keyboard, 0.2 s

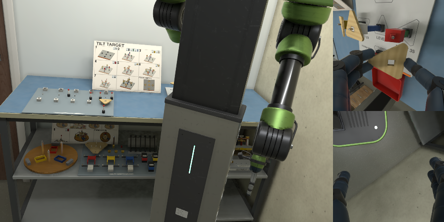R 469 751 1002, 7 98 19, 35 -20 91, 126, tips 0 -75 146, 12 74 147, -12 74 147. L 338 525 1626, -57 82 -7, 81 58 10, 47, tips 0 33 145, 12 -30 147, -12 -32 147. Base. Camera 1509, 5 42 91, 99 -12 0

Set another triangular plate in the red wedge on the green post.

L> f1 x14
